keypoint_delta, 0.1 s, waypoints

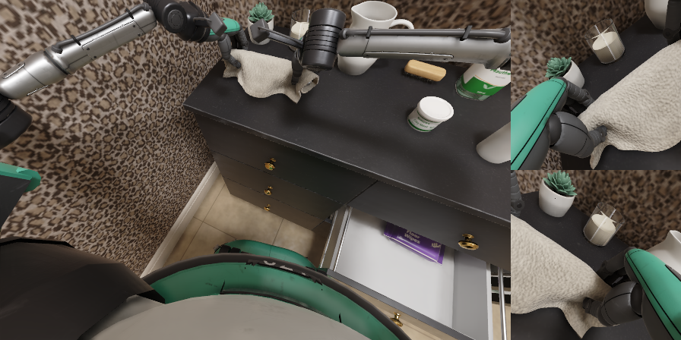R 94 346 441, -8 97 21, 30 -18 94, 10, tips 17 35 124, 21 61 125, 4 60 125, -13 60 122, -28 58 109. L -58 347 509, 22 97 8, -55 19 -81, 8, tips 16 -39 122, 21 -63 125, 4 -61 124, -12 -58 122, -27 -60 110. Base. Head 14 55. Camera 1249, -3 89 45, 100 4 0

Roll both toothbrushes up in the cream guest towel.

R500496497503497518497500498t500512496i499492498m500497499r500496499l500499500 L496496498511498513503499500t501480491i500514496m500504499r500500500l500500500 B500500500 E500499
